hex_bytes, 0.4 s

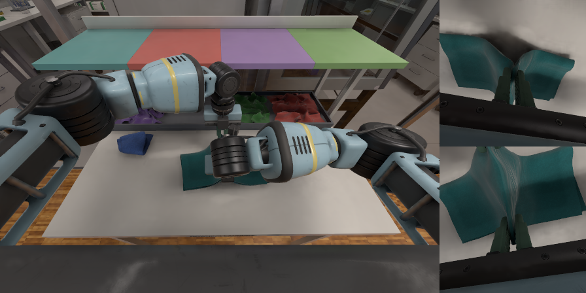R 19 438 259, 0 91 42, 100 -1 3, 10. L 9 416 373, 1 100 -5, 100 0 3, 9. Base. Head 0 52. Camera 1333, 0 78 62, 100 0 0

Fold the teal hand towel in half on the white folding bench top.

8BC8726478177FA832F407E588862B80880283EF57800800800800800
